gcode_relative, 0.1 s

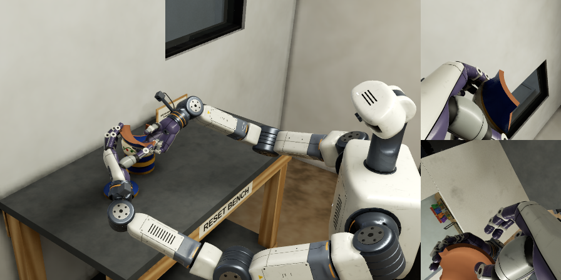R 700 -121 1171, 23 92 31, 46 18 -87, 44, tips 15 18 124, 24 76 125, 7 77 125, -10 40 66, -21 39 60. L 700 -38 1223, -38 -85 38, -89 21 -41, 88, tips 15 5 125, 20 -96 126, 4 -99 126, -12 -97 122, -28 -95 107. Base. Camera 349 1086 1879, 11 -87 -49, -99 -15 4

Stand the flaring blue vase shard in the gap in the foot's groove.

T1 G91 G1 X0.0 Y0.0 Z0.0 A0.0 B0.0 C0.0 S43.5
T2 G91 G1 X0.0 Y0.0 Z0.0 A-0.2 B0.1 C-0.2 S73.1
M100 (base) 3.1 5.0 2.5
